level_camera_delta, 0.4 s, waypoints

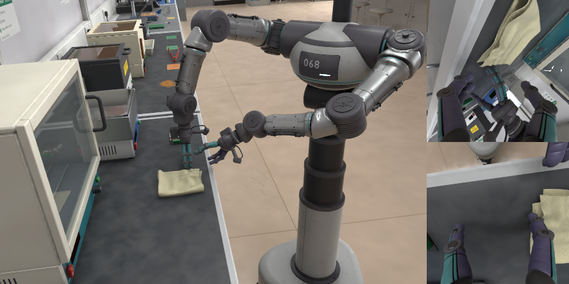R -108 550 959, 0 100 2, 8 2 -100, 83, tips 0 -50 96, 8 44 98, -8 47 97. L -52 514 894, -84 54 5, -48 -69 -55, 60, tips 0 36 96, 8 -36 97, -8 -35 97. Camera 569, -3 47 88, 100 6 0

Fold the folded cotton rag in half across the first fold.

R500460503500500500500t500501500i500504499m500502499 L500500500500500500501t500500500i500500500m500500500
